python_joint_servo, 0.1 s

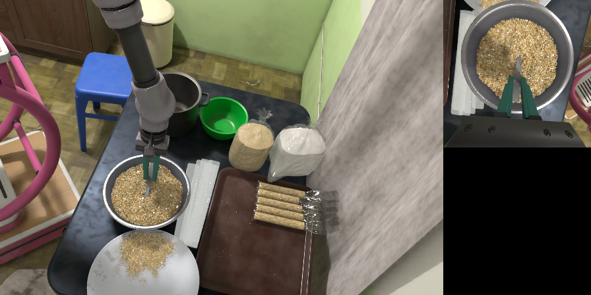R joints 49 60 -3 102 -42 23 -71, 530 -574 785, -16 -19 -97, -76 65 0, 14. Camera 250 -1116 1740, 43 44 -79, 82 -55 13
arm.servo_j([0.856, 1.040, -0.050, 1.782, -0.740, 0.393, -1.233])
arm.gripper.move(0.014)

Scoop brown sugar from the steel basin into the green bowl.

arm.servo_j([0.668, 1.065, -0.225, 1.784, -0.777, 0.404, -1.097])
arm.gripper.move(0.000)
